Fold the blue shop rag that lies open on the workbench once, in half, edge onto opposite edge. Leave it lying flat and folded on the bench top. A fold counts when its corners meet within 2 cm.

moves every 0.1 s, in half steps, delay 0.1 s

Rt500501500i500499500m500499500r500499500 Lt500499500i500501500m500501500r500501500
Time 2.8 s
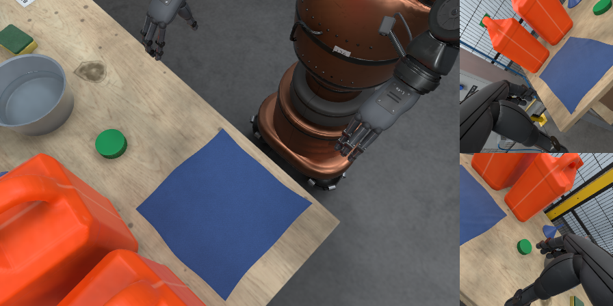C567 R470631368500600500428500430081t513490603i518589604m503590605r489590602e527533427 L553633319501600500572500570081t513510603i518411604m503411605r489410602e615528362

R506510492t500511501i500488501m500488500r500488500 L495510493t500489501i500512501m500512500r500512500
R518528479i500486501 L486528483i500514501
R526550462499498502500t500514501i500487501m500488500r500489500 L478548471499498502500t500486501i500513501m500512500r500512500
R534564450t500512500i500489500m500488500r500489500 L471564463t500488500i500511500m500512500r500512500
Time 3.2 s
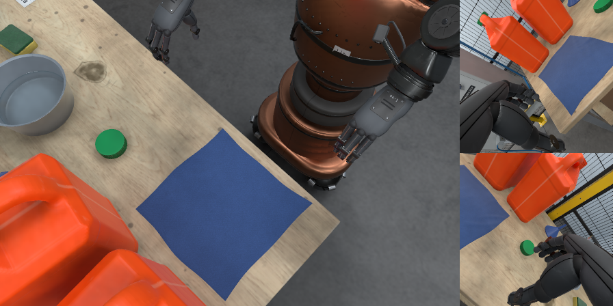C567 R474637364499600500429499430064t513501605i518575606m503578605r489578602e528536422 L551638315500600500572500570063t513499605i518425606m503422605r489422602e613533355

R538572448499498502500t500512500i500489500m500488500r500488500 L468572460499496502500t500488500i500511500m500512500r500512500
R540574450t500512500i500490500m500488500r500488500 L467572462t500488500i500510500m500512500r500512500
R538578451497498500500t500511500i500489500m500488500r500488500 L468574463497498503500t500489500i500511500m500512500r500512500
R537580453497496500500t500510500i500494500m500495500r500495500 L470576464497498503500t500490500i500506500m500505500r500505500
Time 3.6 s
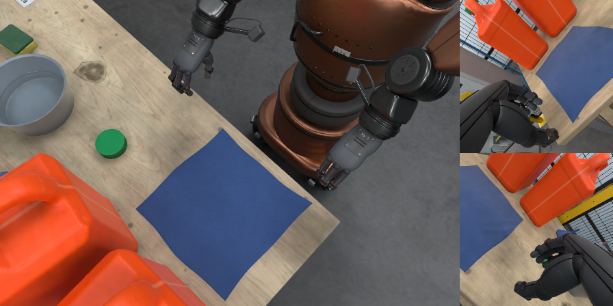C567 R482653352498600499430498429036t513515605i518563606m503564605r490564602e531547408 L544654307499600499570501571036t513485605i518437606m503437605r489436602e606547342

R533582457t500503500i500495500m500495500r500494500 L473576464t500497500i500505500m500505500r500505500
R533582457499498502500t500503500m500497500 L471576466499498502500t500497500m500503500r500503500
R528572463499498502500t500502499i500496499 L476568472499496502500t500498499i500504499
R522556471499498502500t501510498i500493498m500496499 L481554479t501490498i500507498m500504499
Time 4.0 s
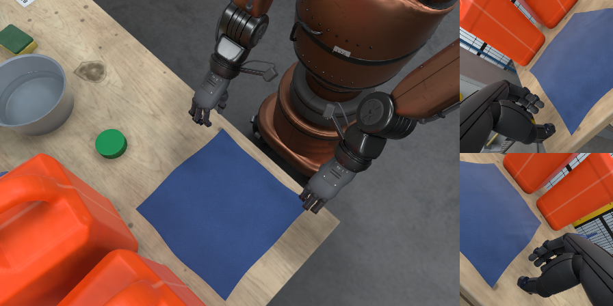C567 R488669344498600498431497428027t513519605i518558606m503559605r490559602e533559399 L538669300498600499569502572026t513481605i518442606m503441605r490441602e601559335

R513534485t500501500i500500499m500499500 L489532488t500499500i500500499m500501500
R507514495i500502501 L495514496499500502500i500498501
hold
hold
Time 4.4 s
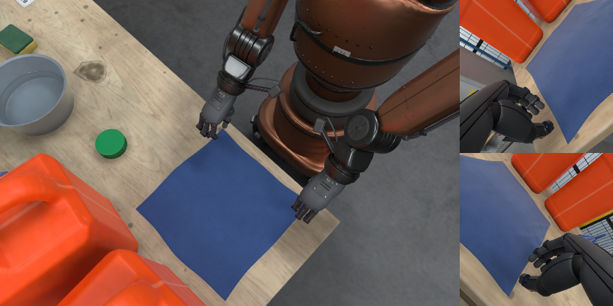C567 R490675341497600498431497427022t513522604i518557605m503557605r490558602e535566394 L536675298498600498568503573022t513478604i518443605m503443605r490442602e598567332

L502498501
hold
hold
L502498501
hold
L500498500
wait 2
R504518501 L501516508e505518491
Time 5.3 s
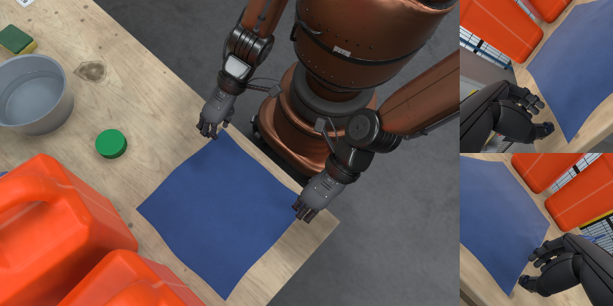C567 R490675341497600498431497427024t513521605i518557606m503557605r490558602e535566394 L536675298497600498568503573023t513479605i518442606m503443605r490442602e598567331

R507536504 L500536513e504534485
R509544505 L500544513e499540486
R506540502 L499540507e499536489
R504534501 L499534504
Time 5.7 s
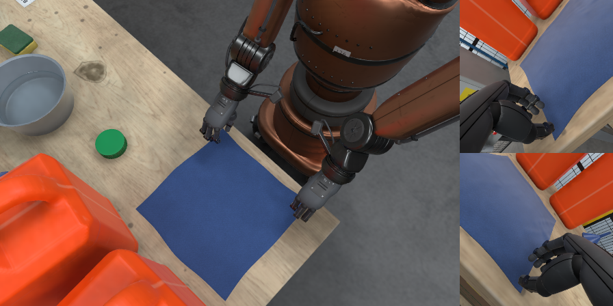C567 R492682342498600498431497427024t513521605i518557606m503557605r490558602e535571393 L536682300498600498568503573023t513479605i518443606m503443605r490442602e599573329

R502528501 L500528503
R500516500 L502516501
hold
R500506503
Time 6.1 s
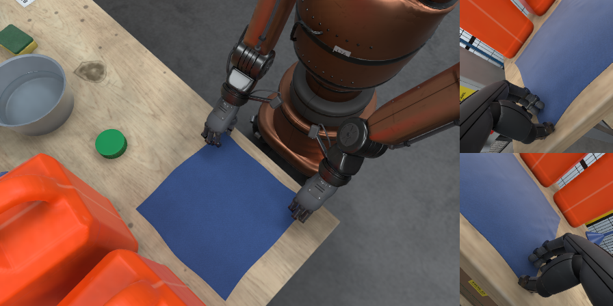C567 R492686341497600498431496427024t512521604i518557606m503557605r490558602e534575391 L536687300497600498568503573023t513478604i518443606m503443605r490442602e598578328

hold
Rt500505500i500493500m500495500r500494500 Lt500495500i500507500m500505500r500505500
hold
R500502500i500493499m500495500r500494500 L500500500i500507499m500505500r500505500
Rt500506500i500492499m500494500r500494500 Lt500496500i500507499m500506500r500505500
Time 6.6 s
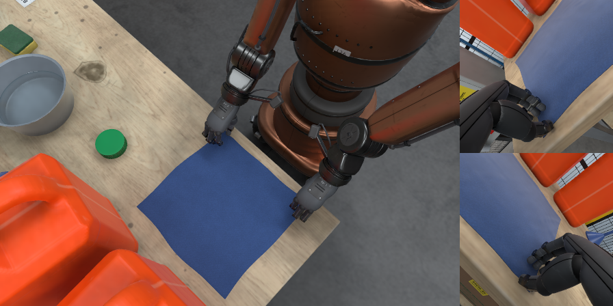C567 R492686342498600498431497427018t513523605i518552606m503553605r490553602e534575391 L536687301497600498568503573015t513475604i518448606m503447605r490446602e598578328

Rt500505500i500493500m500495500r500494500 Lt500496500i500506500m500505500r500505500
R500502503t500506500i500495500m500494500r500494500 Lt500496500i500505500m500506500r500506500
Rt500507500i500494500m500494500r500494500 Lt500495500i500505500m500506500r500506500
Rt500507500i500494499m500494500r500494500 Lt500495500i500506499m500506500r500506500
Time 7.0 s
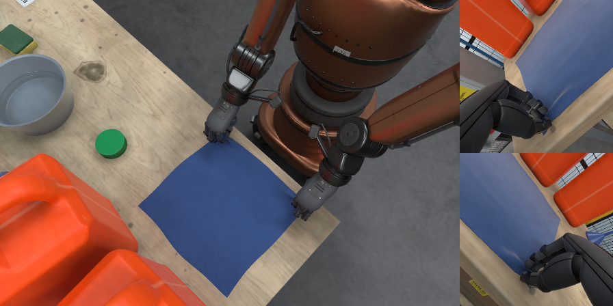C567 R492686342498600498431497427005t513528605i518544606m503546606r489546603e534575391 L536687300497600498568503573003t513470605i518455606m503454606r489453602e598578328

Rt500507500i500494499m500494500r500494499 Lt500495500i500506499m500506500r500506500
Rt500508499m500494499r500494499 Lt500495500m500506500r500506500
Rt500510499i500496499m500495499 L500500500t500493499i500505498m500505499r500505500
Rt500510498i499498499m500498499 Lt500493499i500503499m500502499
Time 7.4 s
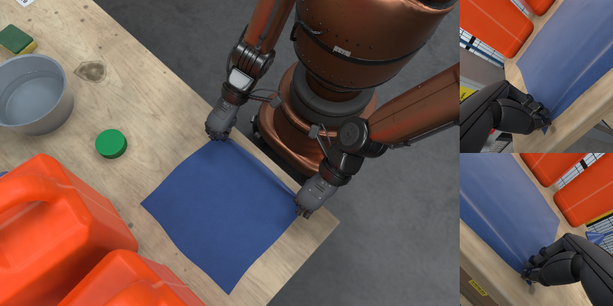C567 R492686342497600498432496427000t513531606i518542605m503541606r489539602e534575391 L536686300497600498568503573000t513469606i518458606m503459606r489459603e598578328

Rt501519493i498491496m501495497 Lt501484494i499509496m500505497
Rt503532487i497484492m501490495 Lt503473488i497515493m501508495
Rt505539481i497480489m501488494 Lt504466482i496520490m501511494
hold
